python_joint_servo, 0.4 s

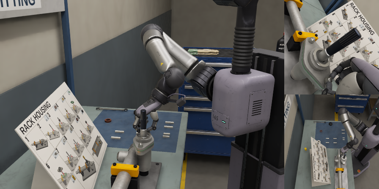R joints 141 39 58 139 -98 -74 109, 384 -57 138, 0 0 -100, 98 -22 0, 1, tips 14 30 91, 15 52 92, 5 36 63, -8 34 55. Torso joints 734. Base. Camera 782 759 572, -41 -86 -31, -90 43 -1
arm.servo_j([2.459, 0.678, 1.019, 2.429, -1.719, -1.295, 1.900])
arm.gripper.move(0.001)
arm.move_thumb(0.014, 0.030, 0.091)
arm.move_index(0.015, 0.052, 0.092)
arm.move_middle(0.005, 0.036, 0.063)
arm.move_ring(-0.008, 0.034, 0.055)
torso.move(0.734)
base.move(0.000, 0.000, 0.000)

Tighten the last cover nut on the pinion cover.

arm.servo_j([2.432, 0.407, 1.038, 2.235, -1.423, -1.534, 2.422])
arm.gripper.move(0.000)
arm.move_thumb(0.015, 0.036, 0.087)
arm.move_index(0.016, 0.045, 0.089)
arm.move_middle(0.005, 0.036, 0.059)
arm.move_ring(-0.008, 0.034, 0.052)
